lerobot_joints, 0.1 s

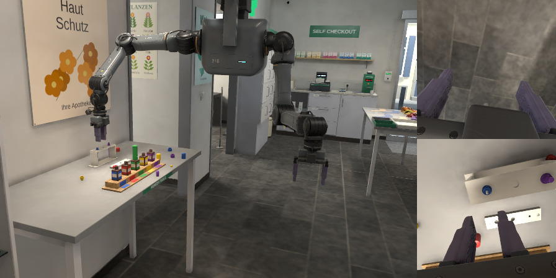R joints 61 91 -106 87 -45 2 2, 255 -637 1032, 0 0 -100, -100 7 0, 33. L joints 11 4 22 87 -1 -98 -22, 465 420 1026, 0 0 -100, 0 -100 0, 94. Torso joints 695. Base. Camera 1745 386 1473, -93 -27 -24, -29 96 3
{"right_j1.pos": 60.7, "right_j2.pos": 90.8, "right_j3.pos": -105.9, "right_j4.pos": 87.4, "right_j5.pos": -44.9, "right_j6.pos": 2.3, "right_j7.pos": 1.5, "right_grip.pos": 35, "left_j1.pos": 10.6, "left_j2.pos": 4.2, "left_j3.pos": 22.1, "left_j4.pos": 87.1, "left_j5.pos": -1.0, "left_j6.pos": -98.5, "left_j7.pos": -21.5, "left_grip.pos": 100, "t1.pos": 695.5, "forward.pos": 0.0, "left.pos": 0.0, "turn_left.pos": 0.0}

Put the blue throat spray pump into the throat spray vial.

{"right_j1.pos": 58.9, "right_j2.pos": 89.7, "right_j3.pos": -106.7, "right_j4.pos": 82.0, "right_j5.pos": -42.5, "right_j6.pos": 5.6, "right_j7.pos": -1.1, "right_grip.pos": 35, "left_j1.pos": 10.6, "left_j2.pos": 4.2, "left_j3.pos": 22.1, "left_j4.pos": 87.1, "left_j5.pos": -1.0, "left_j6.pos": -98.5, "left_j7.pos": -21.5, "left_grip.pos": 100, "t1.pos": 695.5, "forward.pos": 0.0, "left.pos": 0.0, "turn_left.pos": 0.0}
